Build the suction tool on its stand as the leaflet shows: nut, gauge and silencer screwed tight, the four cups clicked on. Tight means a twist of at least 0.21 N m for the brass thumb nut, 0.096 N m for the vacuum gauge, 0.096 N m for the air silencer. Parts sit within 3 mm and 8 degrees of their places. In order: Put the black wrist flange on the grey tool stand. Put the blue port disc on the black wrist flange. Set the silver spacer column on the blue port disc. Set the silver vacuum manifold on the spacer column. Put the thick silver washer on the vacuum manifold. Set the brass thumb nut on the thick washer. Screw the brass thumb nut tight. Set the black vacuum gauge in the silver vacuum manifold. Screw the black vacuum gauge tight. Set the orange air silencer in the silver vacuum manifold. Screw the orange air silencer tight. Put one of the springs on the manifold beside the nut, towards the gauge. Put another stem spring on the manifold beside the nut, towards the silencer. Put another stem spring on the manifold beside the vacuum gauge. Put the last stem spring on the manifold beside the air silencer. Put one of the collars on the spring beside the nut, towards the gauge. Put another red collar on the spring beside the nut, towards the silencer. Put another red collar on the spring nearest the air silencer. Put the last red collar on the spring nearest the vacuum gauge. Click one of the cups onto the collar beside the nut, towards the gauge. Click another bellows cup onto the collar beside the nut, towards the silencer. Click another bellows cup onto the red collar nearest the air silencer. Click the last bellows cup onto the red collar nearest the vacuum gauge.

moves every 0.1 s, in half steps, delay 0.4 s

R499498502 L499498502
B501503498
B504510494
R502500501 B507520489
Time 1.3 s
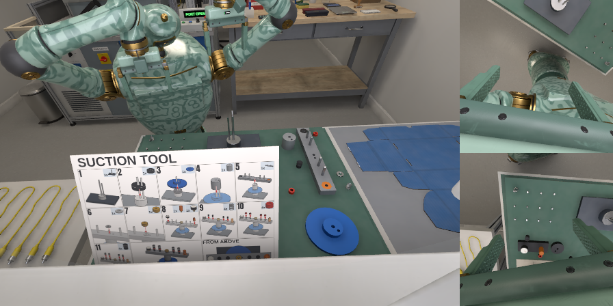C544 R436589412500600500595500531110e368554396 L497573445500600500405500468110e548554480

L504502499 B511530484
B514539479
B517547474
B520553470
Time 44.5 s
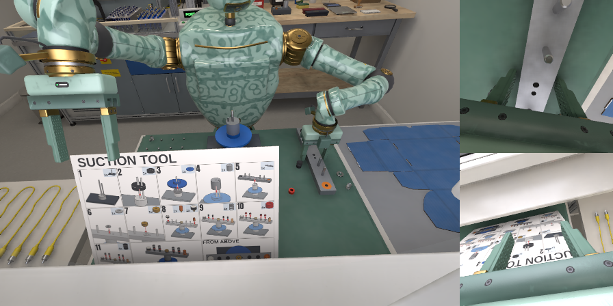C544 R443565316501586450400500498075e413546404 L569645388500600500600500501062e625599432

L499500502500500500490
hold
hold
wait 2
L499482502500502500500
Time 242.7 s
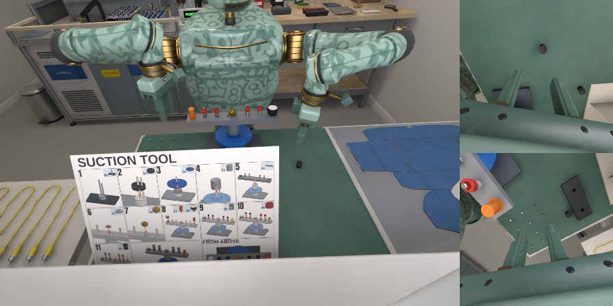C544 R451597394500600500468500405030e385555419 L553622382495600502468500405046e616565419

hold
hold
hold
L500512500498500499489
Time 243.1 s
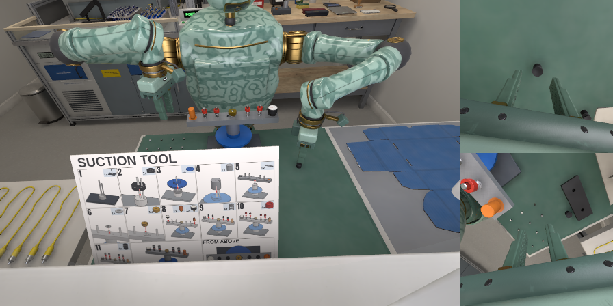C544 R451597394500600500468500405030e385555419 L555634380500600500468500405046e616570417

L501524498
L501536498
L501540498e495514494
L500534500
L499522502
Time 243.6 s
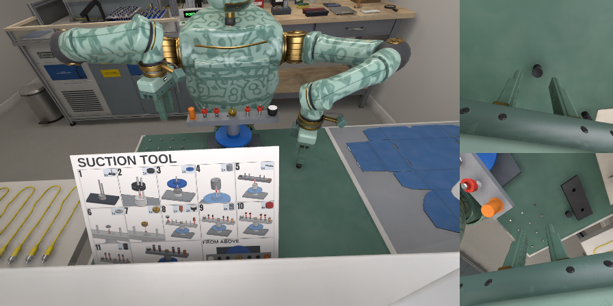C544 R451597394500600500468500405030e385555419 L555636380500600499468500405035e616571417

L499510502
hold
hold
L500498500500500500465
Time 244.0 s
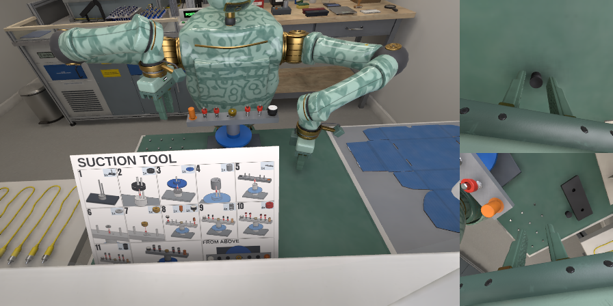C544 R451597394500600500468500405030e385555419 L555644380500600500468500405035e615574416

hold
hold
hold
hold
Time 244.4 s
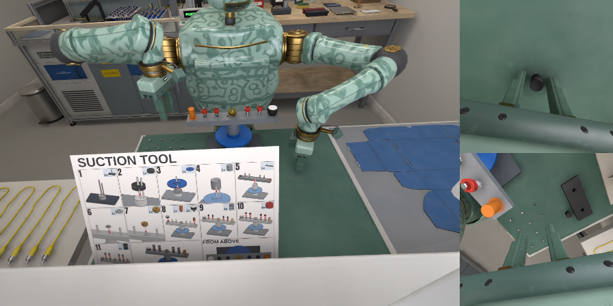C544 R451597394500600500468500405030e385555419 L555645380500600499468500405027e615574416

hold
L499482502
L499462504
L494432506
L486410510
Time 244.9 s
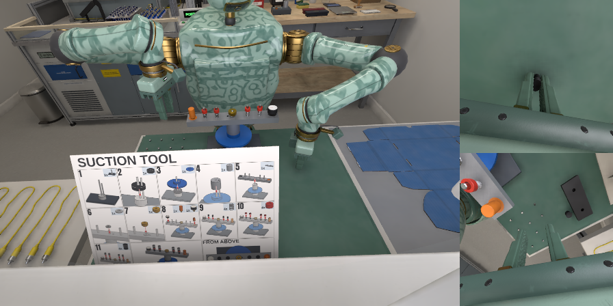C544 R451597394500600500468500405030e385555419 L555645380500600500468500405011e615574416

L476398518
L465398525
L453402529
L444410537
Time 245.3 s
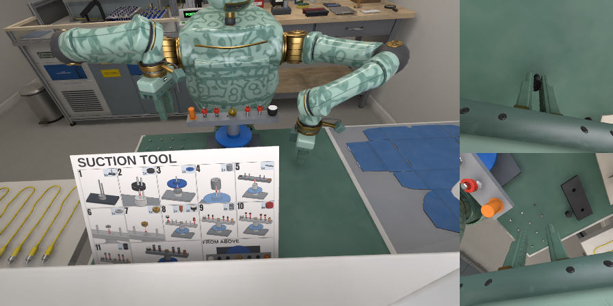C544 R451597394500600500468500405030e385555419 L554634381500600499468499405011e615568417

L436420543
L429428547
L421438551
L416450553502500501500
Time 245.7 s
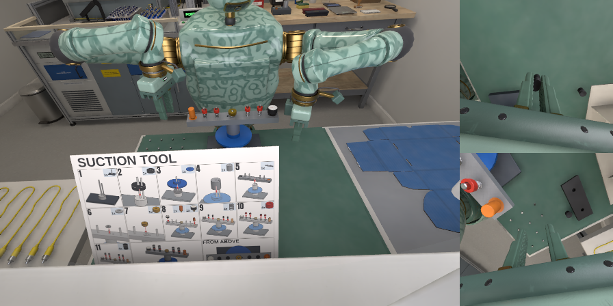C544 R451597394500600500468500405030e385555419 L546613386500600499468499405011e610557416

L414464555
L416480553
L437498539
L461512523
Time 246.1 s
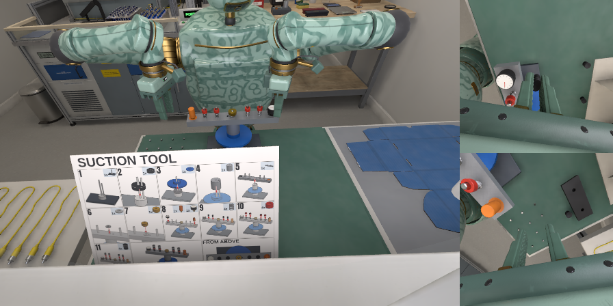C544 R451597394500600500468500405030e385555419 L530598396501600499468499405011e598548411

L484512512
hold
hold
L500498500
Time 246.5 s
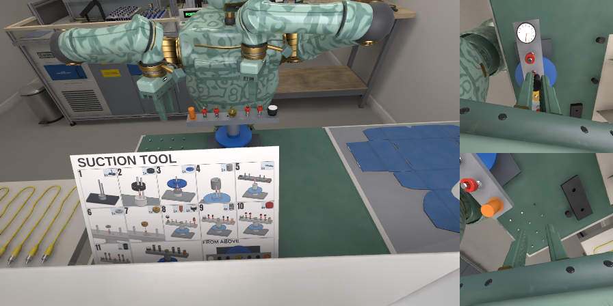C544 R451597394500600500468500405030e385555419 L515595405501600499468499405011e585546406

L498500499
L496504499
L494510500
L496512501
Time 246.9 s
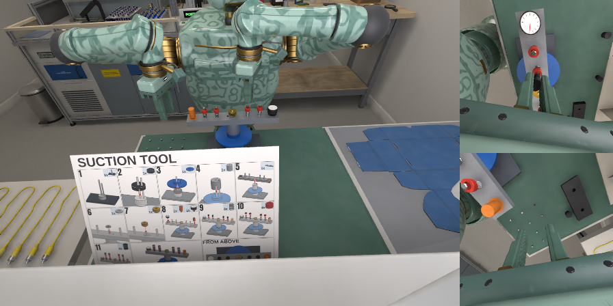C544 R451597394500600500468500405030e385555419 L514596406500600499468500405011e585546405

L500512500
L500510500
L499506502500500500510
L499502502500500500506
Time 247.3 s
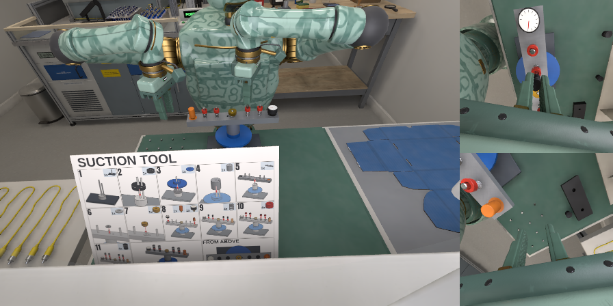C544 R451597394500600500468500405030e385555419 L513598405500600499468500405011e584547405

hold
hold
hold
L500502500
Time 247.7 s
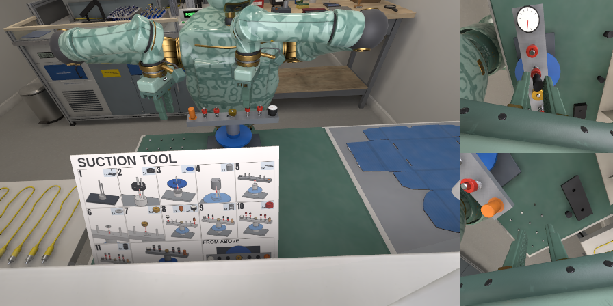C544 R451597394500600500468500405030e385555419 L513599405500600500468500405017e584548404

L500504500
L500506500
L500506500
L500504500
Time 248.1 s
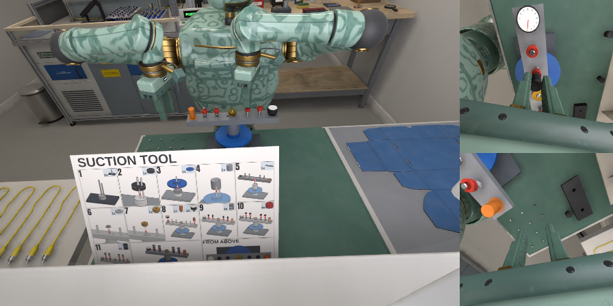C544 R451597394500600500468500405030e385555419 L513600405500600500468500405018e584548404

hold
hold
L500500500500500500491
L500500500500500500491
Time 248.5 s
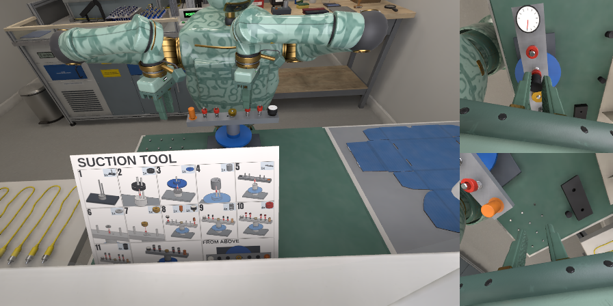C544 R451597394500600500468500405030e385555419 L513601405500600500468500405018e584549404

L500500500500500500491
hold
hold
L500504500
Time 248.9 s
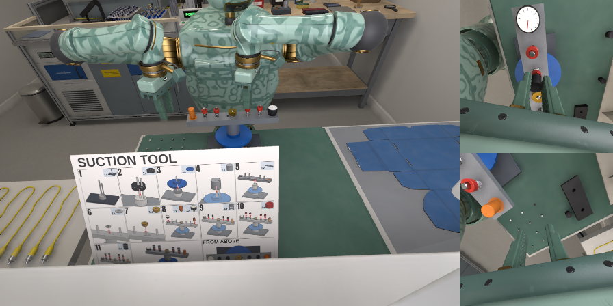C544 R451597394500600500468500405030e385555419 L513601405500600500468500405017e584549404

L500510500
L500514500
L500516500
L500514500500500500500
hold
L500508500
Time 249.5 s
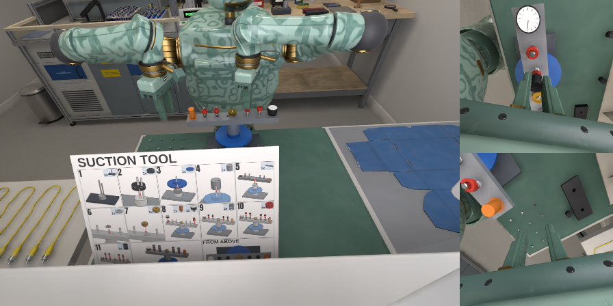C544 R451597394500600500468500405030e385555419 L513601405500600500468500405017e584550404

L500504500
L498498499
L498492499
hold
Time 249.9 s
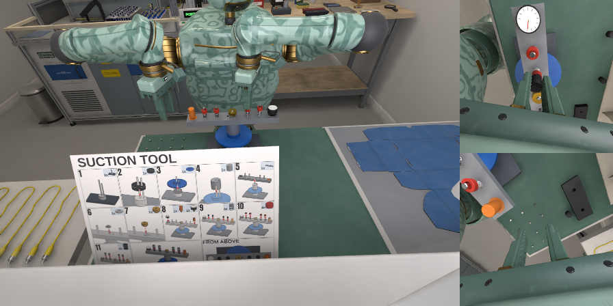C544 R451597394500600500468500405030e385555419 L513601405500600500468500405017e585550404

hold
hold
L500488500
L500478500
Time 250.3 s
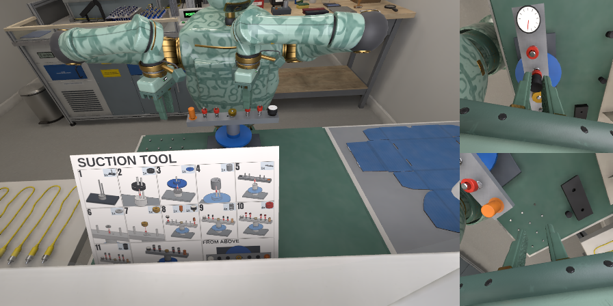C544 R451597394500600500468500405030e385555419 L513601405500600500468500405017e584549404

L500476500
L499480502
L499488502
L501494503
hold
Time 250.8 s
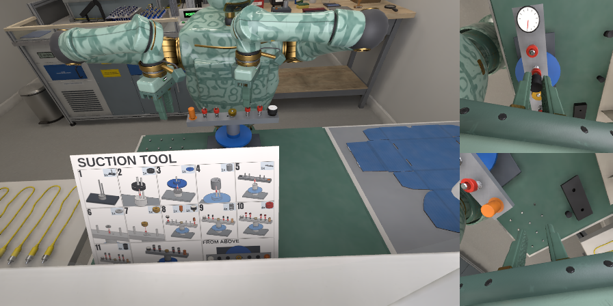C544 R451597394500600500468500405030e385555419 L513598405500600500468500405017e584547405

hold
L500508500
L500514500
L499514502
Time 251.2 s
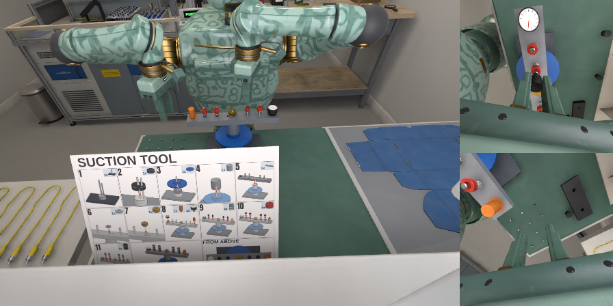C544 R451597394500600500468500405030e385555419 L513596405500600500468500405017e584546405

L499512502
L500510500
L500508500500500500510
hold
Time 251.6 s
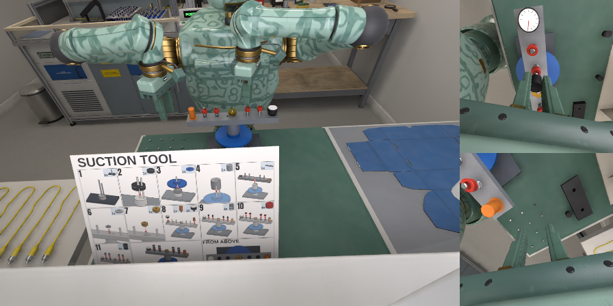C544 R451597394500600500468500405030e385555419 L513598405500600500468500405017e584547405

hold
L499500502
L499504502
L500506500500500500490
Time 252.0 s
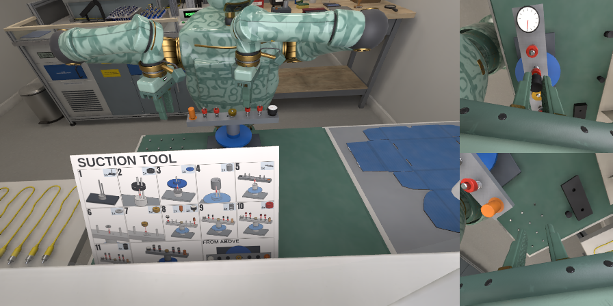C544 R451597394500600500468500405030e385555419 L513600405500600500468500405027e584548404

L500504500
hold
hold
L500500500500500500491
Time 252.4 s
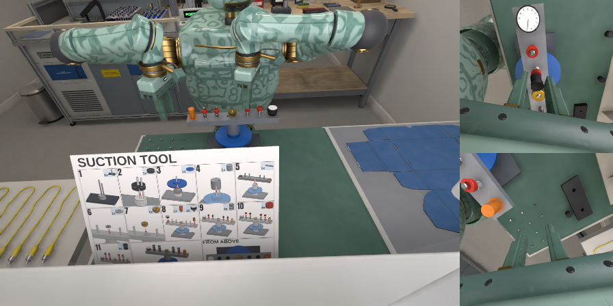C544 R451597394500600500468500405030e385555419 L513600405500600500468500405027e584549404

L500500500500500500491
L500502500500500500491
L500506500
L500510500
